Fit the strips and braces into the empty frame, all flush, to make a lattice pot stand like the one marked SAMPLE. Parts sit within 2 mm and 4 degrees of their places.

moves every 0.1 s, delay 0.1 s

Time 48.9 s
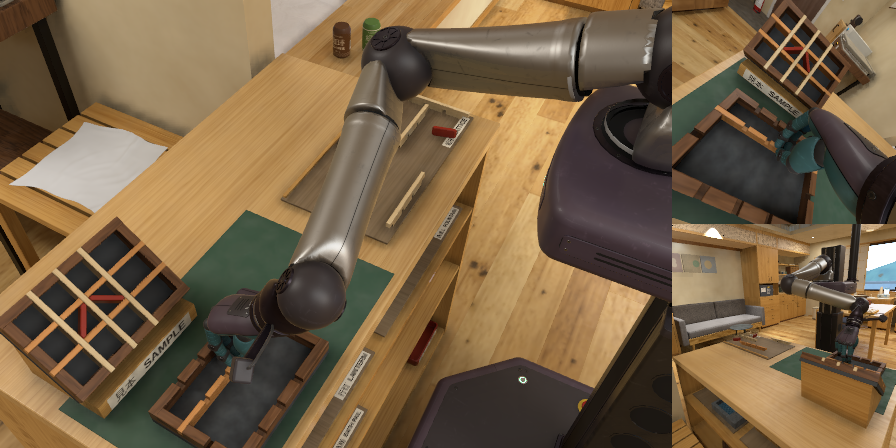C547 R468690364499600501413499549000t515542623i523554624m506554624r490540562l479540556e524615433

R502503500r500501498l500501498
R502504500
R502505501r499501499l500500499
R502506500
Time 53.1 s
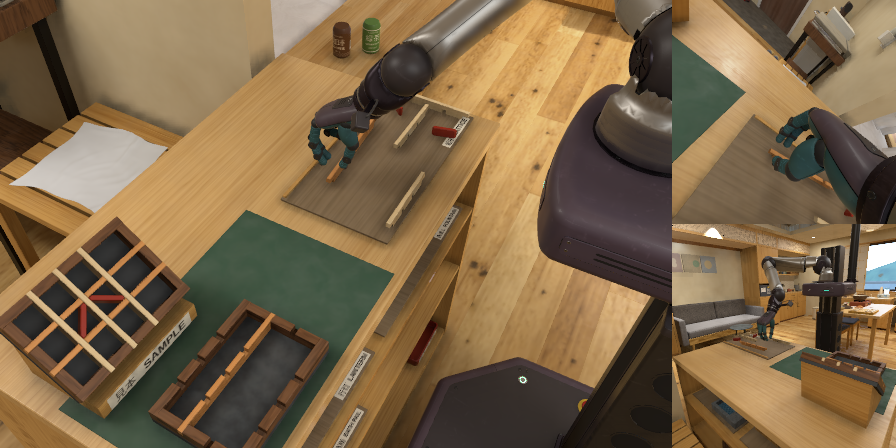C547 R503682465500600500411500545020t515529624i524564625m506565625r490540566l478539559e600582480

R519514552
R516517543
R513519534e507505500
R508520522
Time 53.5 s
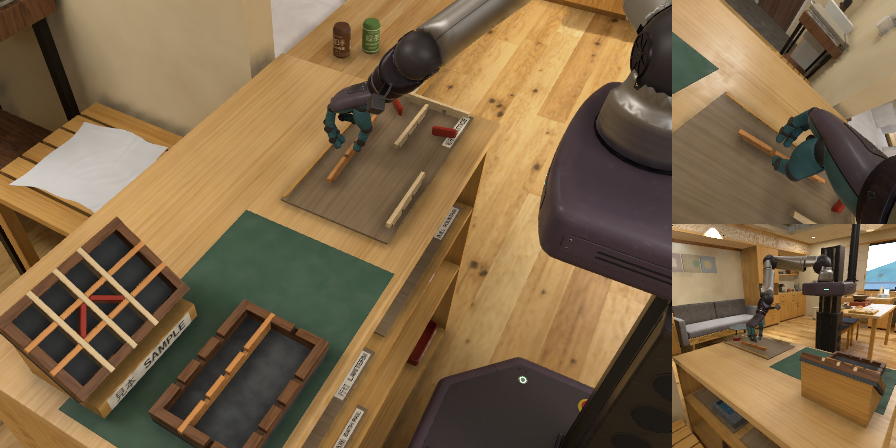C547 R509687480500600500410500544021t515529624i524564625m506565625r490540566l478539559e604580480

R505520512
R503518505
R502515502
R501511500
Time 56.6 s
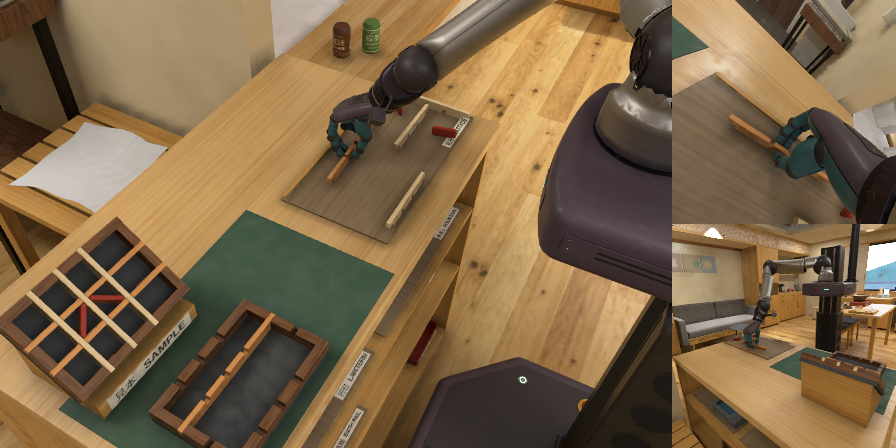C547 R509695483500600501410500544013t515534624i523562626m506561625r490541565l479539559e604588480

Rt500504500i500494500m500495500l500500501
Ri500495500
Rt499505500i500494500m500494500
Rt500501500i500498500m500499500
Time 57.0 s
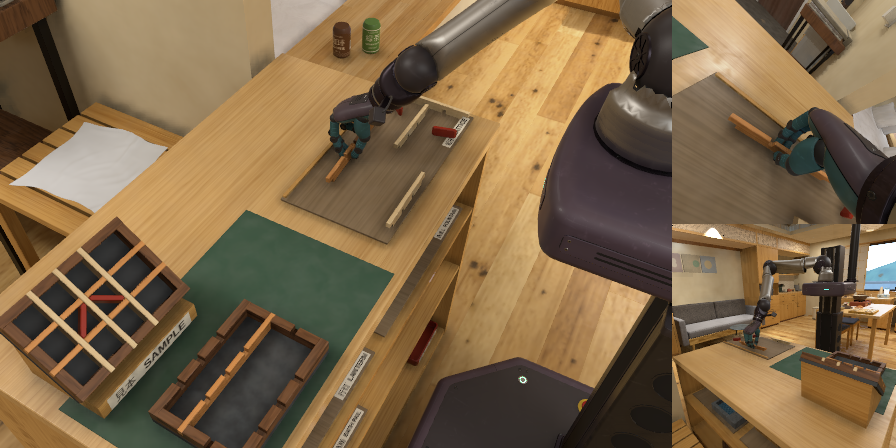C547 R509695483500600501410500544006t515536624i524557626m506557626r490540566l479539560e604588480

Rt500505498i500497499m500498499r500500499l500500499
Rt501507497r500500497l500500497
Rt501509497i499496498m500496498l501500497
Rt501507498r500500497
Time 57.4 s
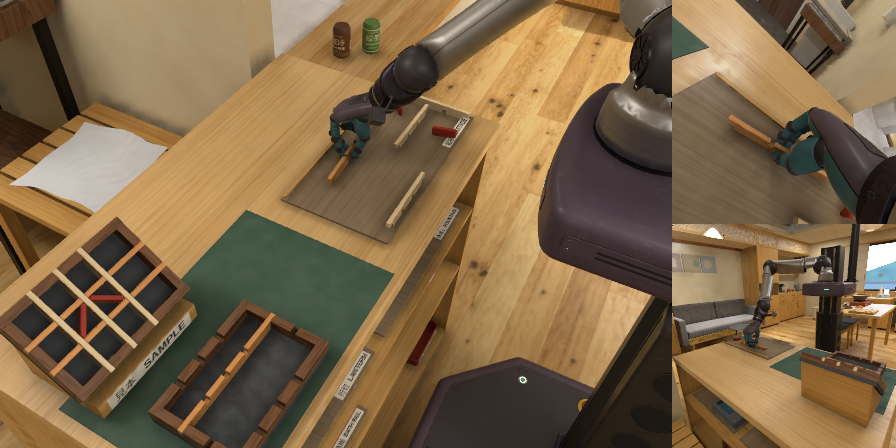C547 R509695483500600501410500544005t515537624i524556626m506557626r490540564l478539558e604588480

Ri499495499r500500497l501501498
Rl500500498
hold
Rr500501498l500501498
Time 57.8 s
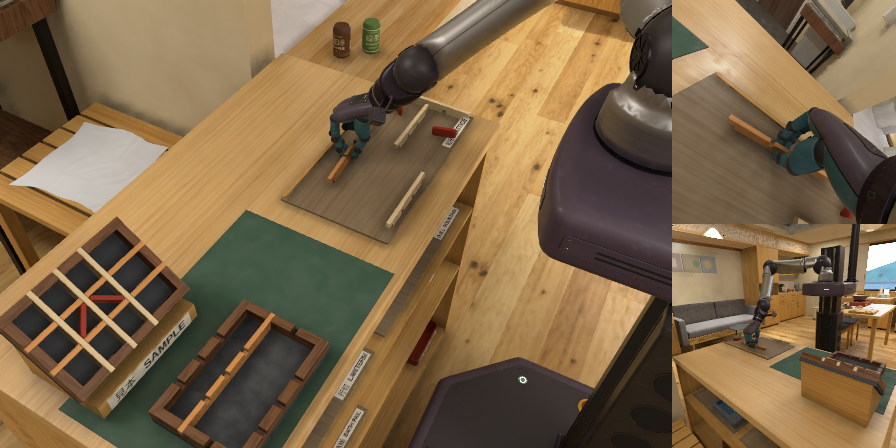C547 R509695483500600501410500544004t515537624i524556626m507556625r490540561l479540555e604588480

hold
R501497500
R500495500
R500492499
R500491499
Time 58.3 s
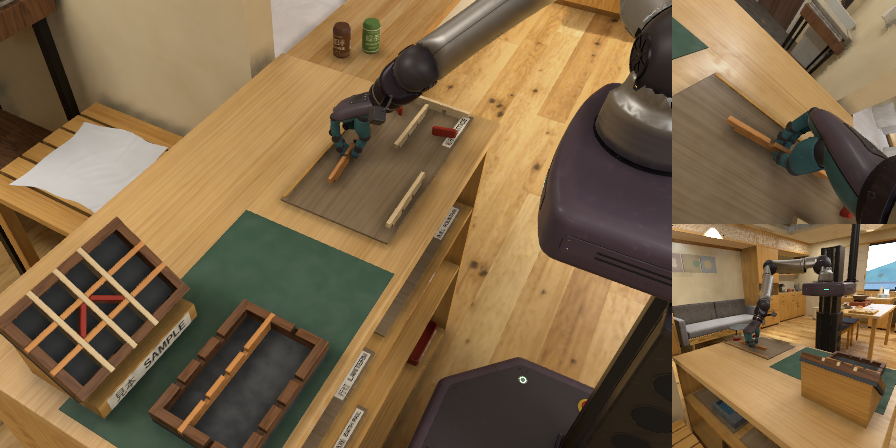C547 R509694484500600501410500544004t515537624i524555626m507556625r490541559l479541554e604587480

R501490499
R501491499
R501493499
hold
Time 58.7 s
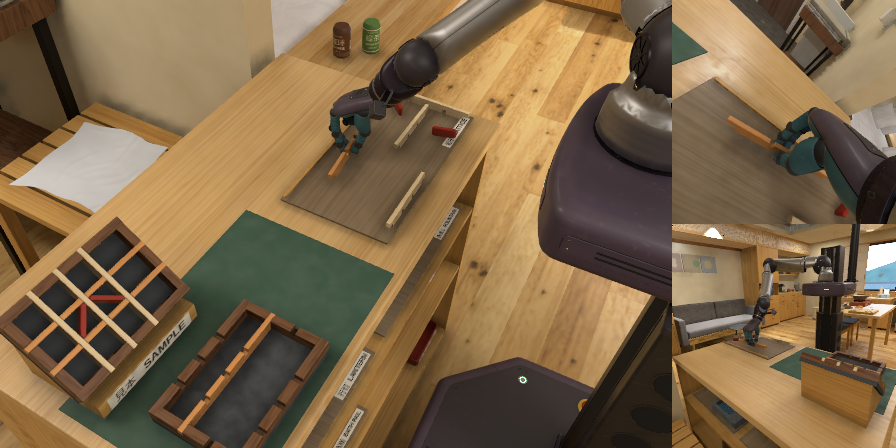C547 R509692484500600501410500544004t515537624i524555626m507556625r490541559l479541554e604584480

hold
hold
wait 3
R500494497500498500500
R500488494500495500500
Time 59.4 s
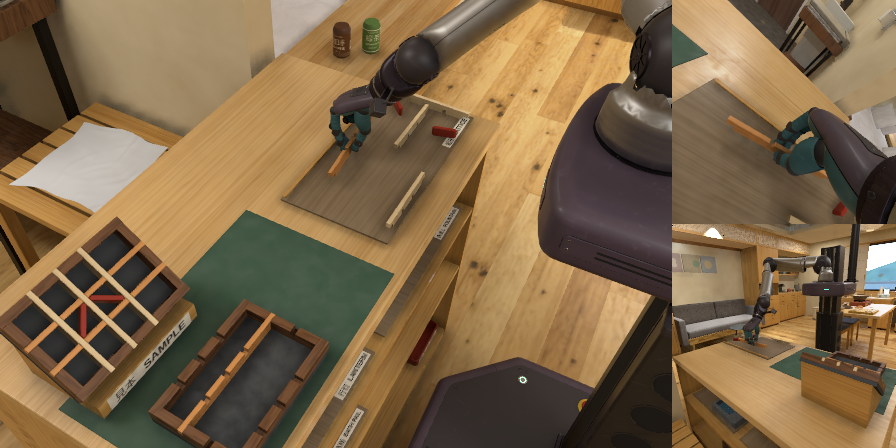C547 R509691484500600501410500544004t515537624i524555626m507556625r490541559l479541554e603583480

R500483487500491500500
R499481481500487500500
R498483473500482500500e486469496
R497487467499478499500
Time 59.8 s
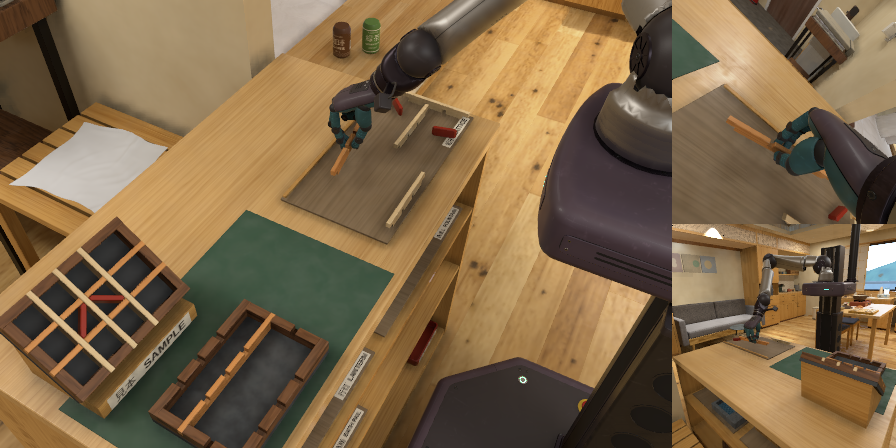C547 R509686479500600501406500534004t515537624i524555626m507556625r490541559l479541554e601574479

R497492463499476499500
R496496462499476499500
R495498461499476499500
R495499461499475500500
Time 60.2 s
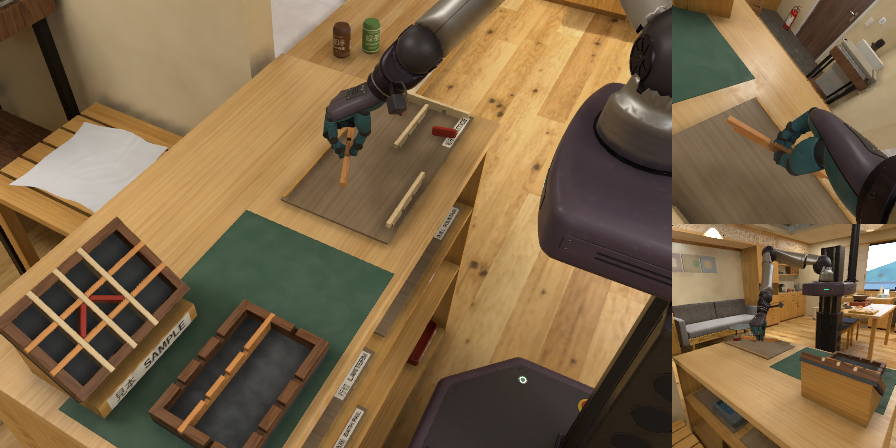C547 R507684468501600500400501507004t515537624i524555626m507556625r490541559l479541554e592565478

R494499461499475500500t502507498
R494499460499475500500
R494499459500476499500
R495499459499476499500
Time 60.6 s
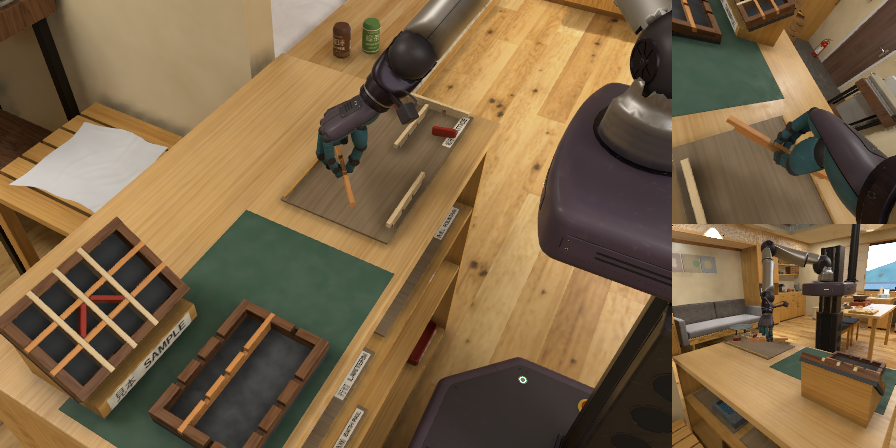C547 R505684455501600500402501479004t516537624i524555626m507556625r490541559l479541554e580560475

R495499459499476499500
R494500459499475499500e459489483
R493500461499475500500
R492500462499475500500e458492480
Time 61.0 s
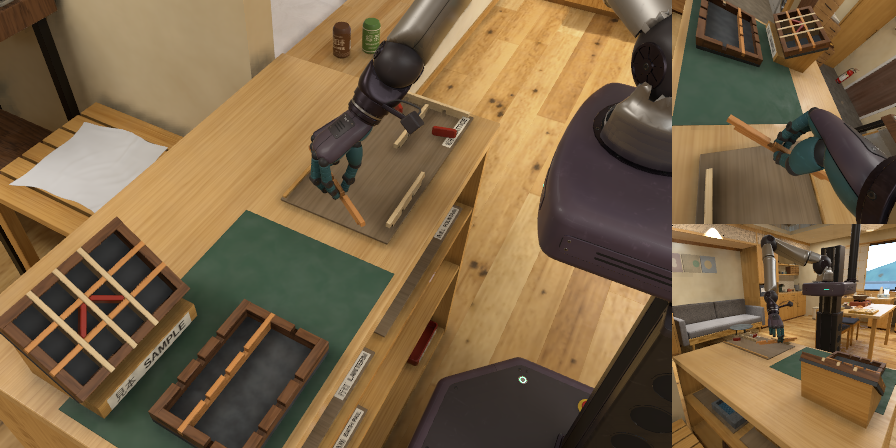C547 R503684441503600500412502452004t516537624i524555626m507556625r490541559l479541554e568557470

R492500462499476500500
R493500460499476499500
R493499460499476499500
R492498460498475499500
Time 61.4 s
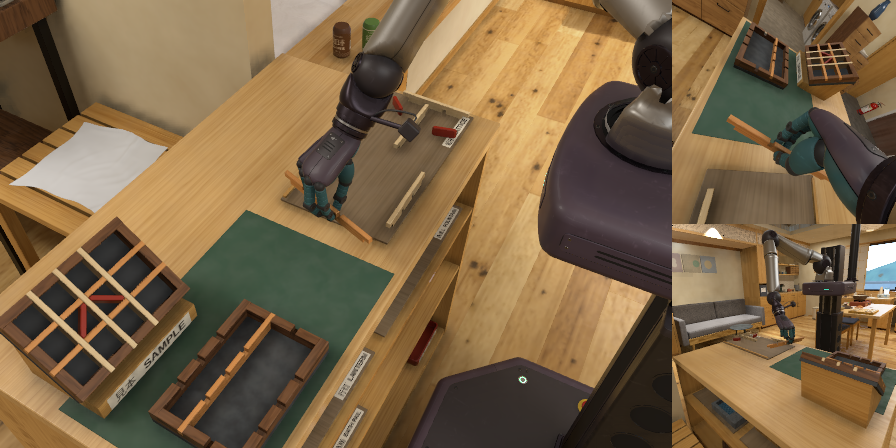C547 R500684429503600499429502430004t516537624i524555626m507556625r490541559l479541554e555555463

R491498461498475500500
R490499462499475500500
R491500462499476500500
R491500463499476500500
